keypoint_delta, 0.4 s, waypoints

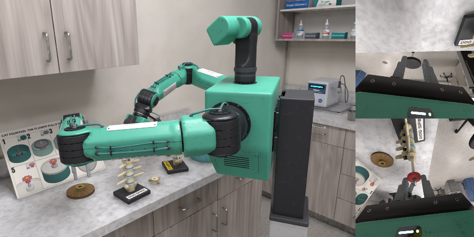R -217 445 1165, -40 82 -41, 71 0 -70, 31. L -377 524 1046, 20 89 -41, 90 0 43, 38. Base. Camera 679, -1 28 96, 100 3 0

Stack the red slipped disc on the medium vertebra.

R500511500505499496496499505 L500500500500500500500500500 B500500500
